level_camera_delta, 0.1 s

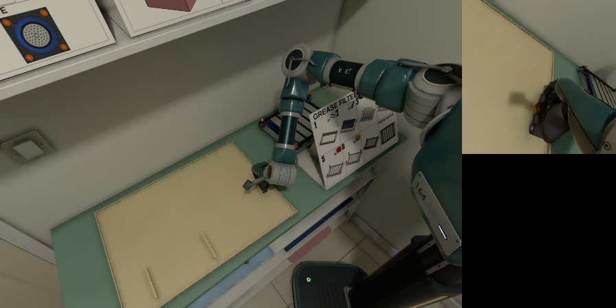R 55 792 518, 0 100 0, -36 0 93, 11, tips 18 28 106, 18 65 108, 6 44 66, -10 41 58, -21 39 53. Base. Camera 1649, -5 76 65, 100 7 0

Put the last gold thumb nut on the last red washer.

R500494500500500500489t500503499i501495498m500500498r500500499l500501499 B500500500
